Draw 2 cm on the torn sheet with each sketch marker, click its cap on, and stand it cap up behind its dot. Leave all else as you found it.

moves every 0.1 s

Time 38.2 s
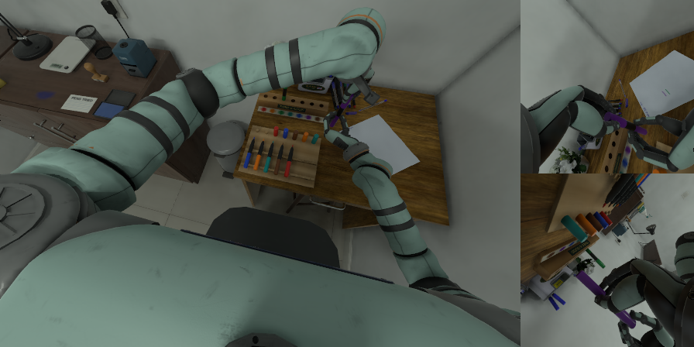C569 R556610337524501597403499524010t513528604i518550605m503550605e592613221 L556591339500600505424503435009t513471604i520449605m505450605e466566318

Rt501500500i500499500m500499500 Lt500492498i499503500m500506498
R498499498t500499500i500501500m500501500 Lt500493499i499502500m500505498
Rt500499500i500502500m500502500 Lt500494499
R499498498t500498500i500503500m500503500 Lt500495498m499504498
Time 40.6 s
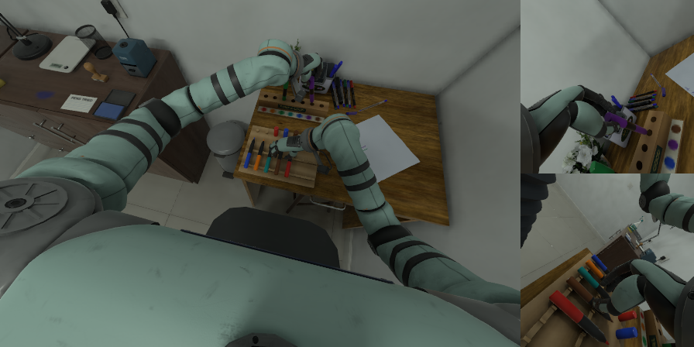C569 R514628314487599508404486523024t513521604i518558605m503557605e575614249 L536600364526593527430537439010t513473605i520449605m506450605e439581315

R496506498e503498505
R499502499499500501500
R500500499
R500499499500500500500
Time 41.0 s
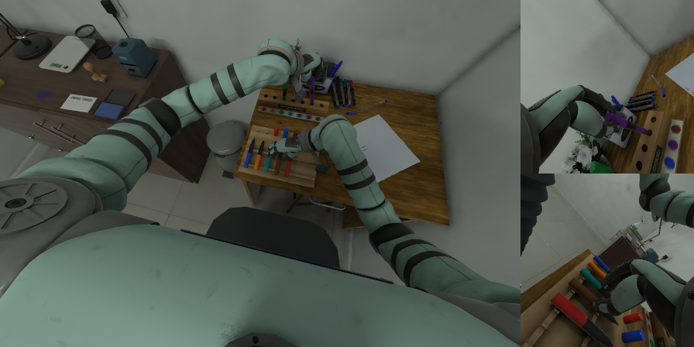C569 R512630314485599504404485523024t513521604i518558605m503557605e576613249 L536599364526593527430537439010t513473605i520449605m506450605e439581315

hold
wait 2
L501498499
hold
hold
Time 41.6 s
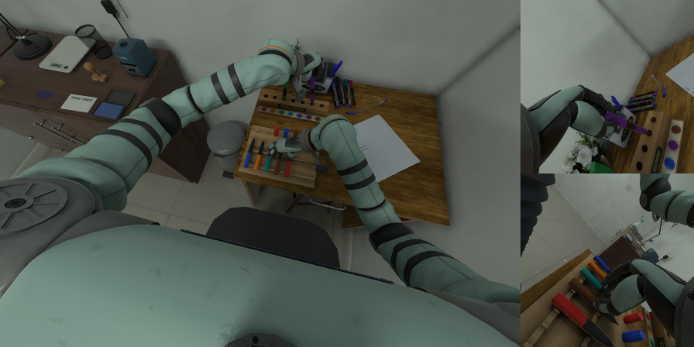C569 R512630314485599504404485523024t513521604i518558605m503557605e576613250 L536599364526593527430537439011t513473605i520449605m506450605e440581315

hold
L500499499
Rt500501500i500499500m500499500
R501500500 L500499499
R501502500t500504500i499498500 L500500498499500500500
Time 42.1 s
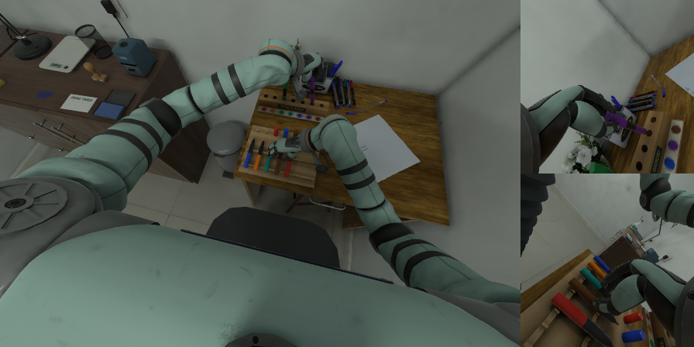C569 R513630314485599504404485523023t513522604i518557605m503557605e576613250 L536600364526593527430537439011t513473605i520449605m506450605e440581315

R500505499t500502500i500497500m500498500 L501503498498500500500
R499508499t500503500i500498500m501499500 L501504499
R500509499t499500500 L499504499499500499500
R500509499t500502500i500499500m500499500 L498503498
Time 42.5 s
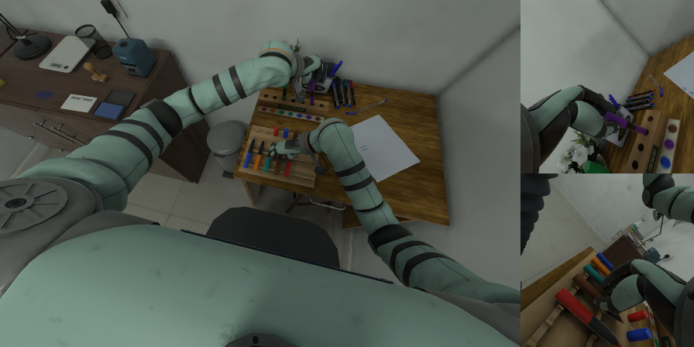C569 R513634314485599504404485523018t513525604i518555605m504555605e575614248 L536602364527593524430536438011t513473605i520449605m506450605e440582314

R500507499t499500500 L498501497499500501500
R500504499t500502500i500498500
R500502499t500499500i499500500 L503498501497500504500
Ri500501500 L507497505494500508500
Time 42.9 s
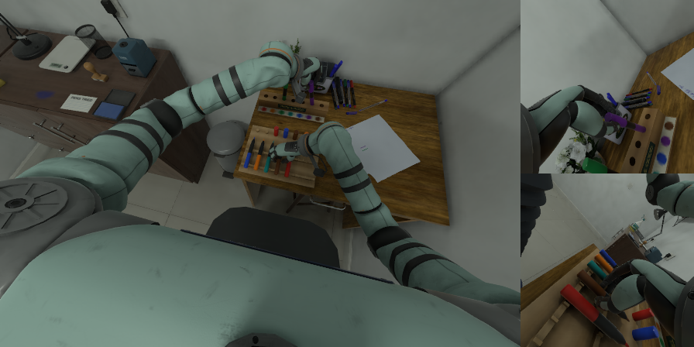C569 R513637314485599504404485523016t513525604i518554605m503554605e575614247 L537603364524595522429532437011t513473605i520449605m506450605e441581315

Ri500501500 L511496508493500510500
R500498500 L513496509492500510500
L513498508492500510500
L513500508493500510500
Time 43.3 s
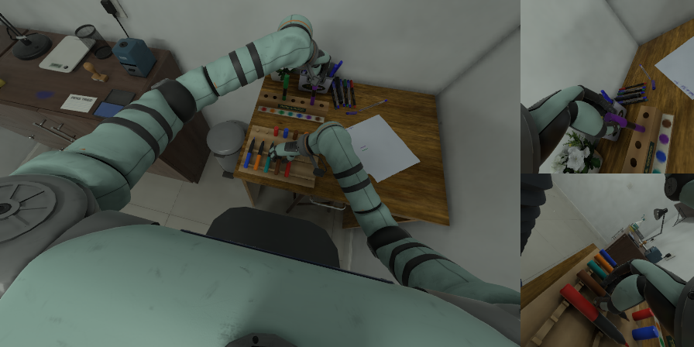C569 R513637314485599504404485523018t513524604i518555605m503554605e575614247 L541602367511599511426516434011t513473605i520449605m506450605e452572319

L511503507495500508500
L508505505496500505500
L504507502498500503500
L501509501
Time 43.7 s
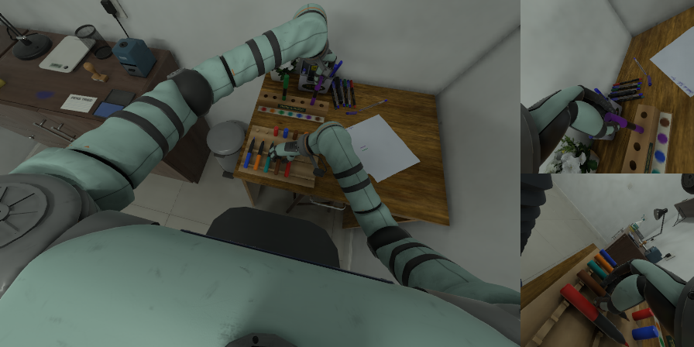C569 R513637314485599504404485523018t513524604i518555605m503554605e574614247 L545606370500600503425502434011t513473605i520449605m506450605e462567319

L500508500
L500506499
L499503499
hold
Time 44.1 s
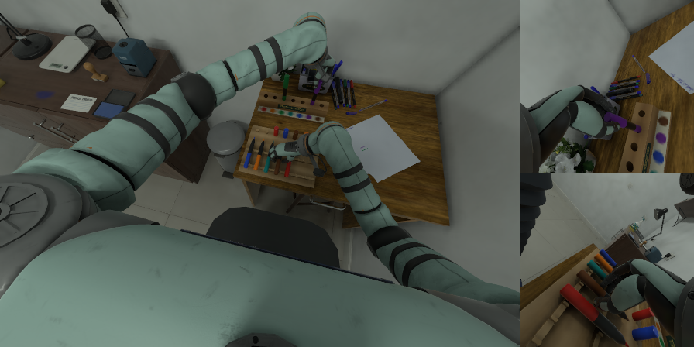C569 R513637314485599504404485523018t513524604i518555605m503554605e575614247 L545609370499600503425502434010t513473605i520449605m506450605e463568318

hold
Rt500501500i500499500m500499500 Lm500502499
R499499499t500504500i500496500m500495500 L500500499t500498500i500501500m500501500
Lt500501500i500499500m500499500
Rt500504500i500495500m500495500 L499500499
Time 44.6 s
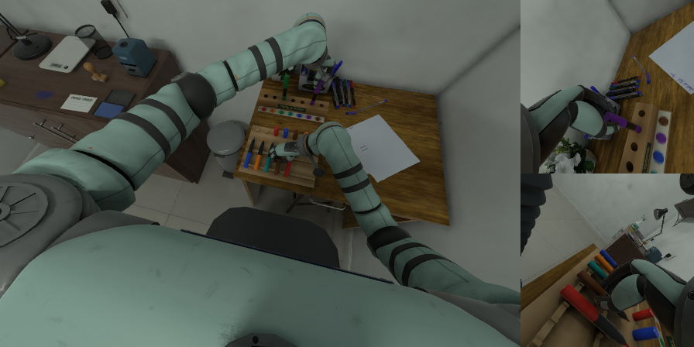C569 R512637314485599504404485523013t513526605i518552605m503551605e575614247 L545609371499600504425502434012t513474605i520448605m506450605e463569318

Rt500499500i500495500m501500500 L499501499t500502500i500498500m500498500
Rt500502499i500499499m500499499 Lt500502500i500497500m500497500
R500496499t501507498i500497499m500498499 Lt500505500i500495500m500495500
R500491499t501513496i499495497m500496498 Lt500505500i500495500m500494500
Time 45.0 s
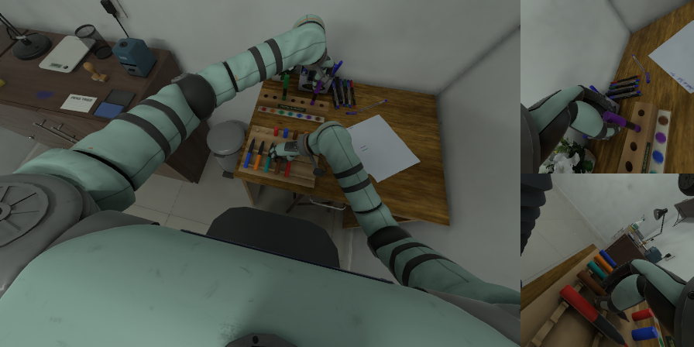C569 R513636314485599504404485523012t513526604i518551605m503551605e575614247 L545610370499600503425502434019t513477605i520444605m506446605e463569318

R500485499 L500494499i500497500m500495500
R501481500499501501500i499493498 L500490499
R507479502497503502500 L499487498
R513477505495506503500i500493498e509494509 L498485496
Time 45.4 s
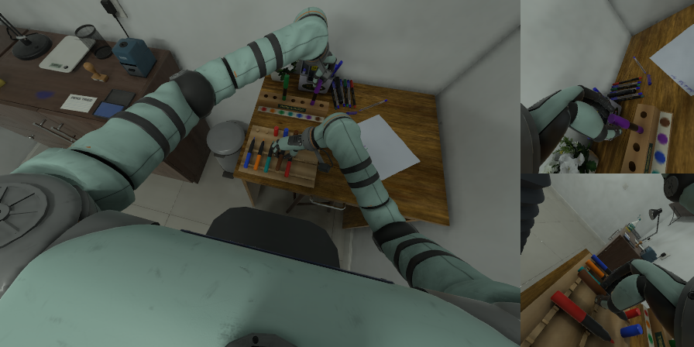C569 R515628315484599501405484527010t513528604i517550605m503550605e578612250 L545606370499600504425502434025t513480605i520442605m506442605e463568319

R522479510491510505500e512493508 L497484491
R531482514487513508500e517490508 L495486484
R538484518484515510500e520488508 L490495475499500500500
R544486521482517510500e521487508 L485505468
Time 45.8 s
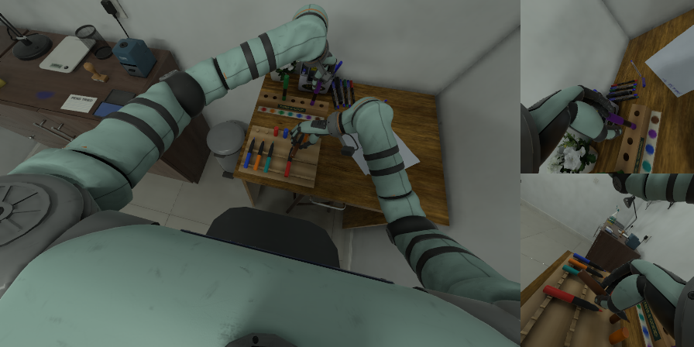C569 R527621320472595488414481546010t513527604i517550605m503550605e585608253 L543602364500600503425502434025t513480605i520442605m506442605e457569320

R546488522483518510500 L481516464
R547491521483518510500 L478525462498500500500
R547495517484516509500 L478531463497500500500
R547500512486515508500 L479534467497501500500
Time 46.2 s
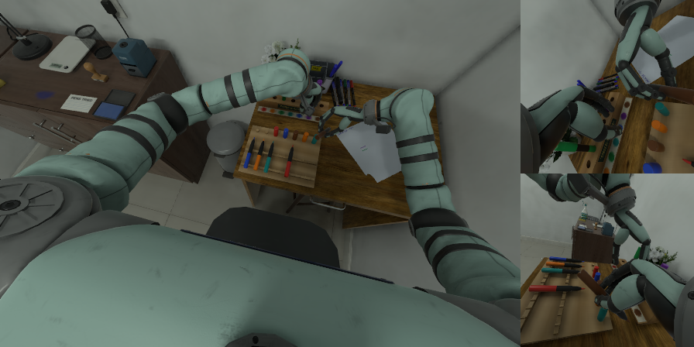C569 R550617330451583473434485574010t513527604i517550605m503550605e594602255 L533614346500600502425501434025t513480605i520442605m506442605e445579316

R547504508487514507500 L482530474
R546507505488513507500e512493498 L487525480
R545509503489512506500e509494499 L492517487
R542511502490511506500 L496510494499500500500
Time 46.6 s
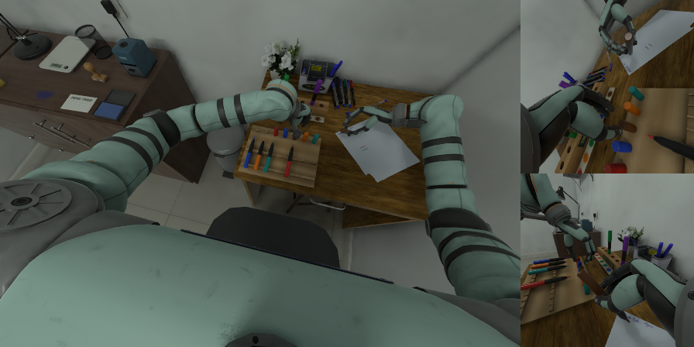C569 R570621332436571469451494587010t513527604i517550605m503550605e601599254 L528624339500600500425500434025t513480605i520442605m506442605e438587311

R535510502491509505500 L498504498
R527508501493506503500
R516506500496504501500 L499499499
R507503499
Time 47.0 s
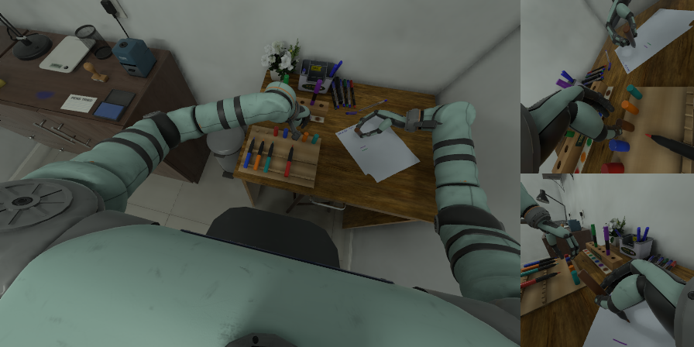C569 R580624333430565469459500591010t513527604i517550605m503550605e603596255 L528625339500600500425500434025t513480605i520442605m506442605e437587311

R502501499500501500500
hold
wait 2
Rt500510497
hold
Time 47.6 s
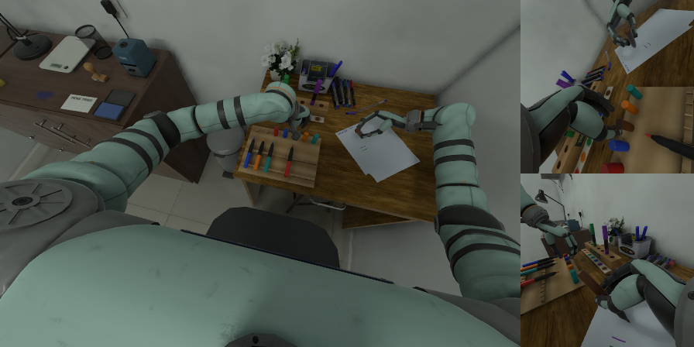C569 R581625333430564469460500592010t513527604i517550605m503550605e603596255 L528625339500600500425500434025t513480605i520442605m506442605e437587311

R498498499 L498498499
hold
R498498499
hold
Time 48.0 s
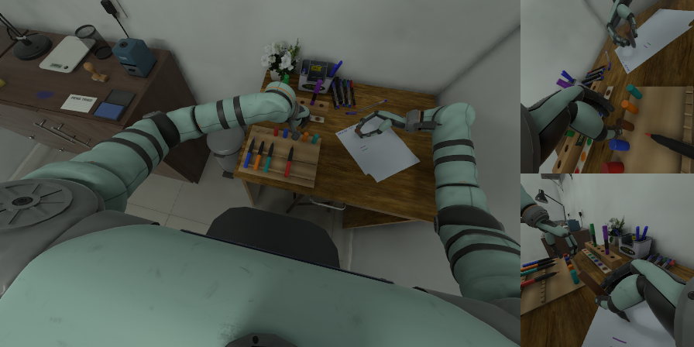C569 R580625333430564469460500592010t513527604i517550605m503550605e603596255 L528625339500600500425500434025t513480605i520442605m506442605e437587311

hold
R499501499 L499501500
R499504499 L499503499
R498505498 L499507499
